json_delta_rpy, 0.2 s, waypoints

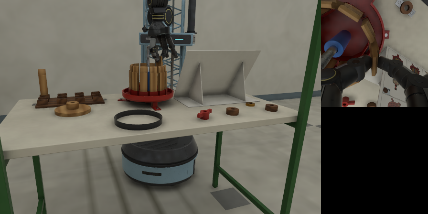R 539 90 961, -8 3 -100, -87 49 8, 4, tips 0 -15 175, 30 100 174, 0 12 177, -30 102 174. Base. Camera 1792 330 1063, -95 -17 -28, -19 98 2

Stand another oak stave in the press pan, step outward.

{"arm": {"position": {"x": -0.3, "y": -0.9, "z": -13.1}, "rotation": {"roll": 0.0, "pitch": -0.1, "yaw": 0.0}, "grip": 0.00, "thumb": {"thumb_x": 0.0, "thumb_y": 10.1, "thumb_z": -4.2}, "index": {"index_x": 0.0, "index_y": -0.3, "index_z": 0.1}, "middle": {"middle_x": 0.0, "middle_y": -15.3, "middle_z": -6.9}, "ring": {"ring_x": 0.0, "ring_y": 6.4, "ring_z": -4.7}}}
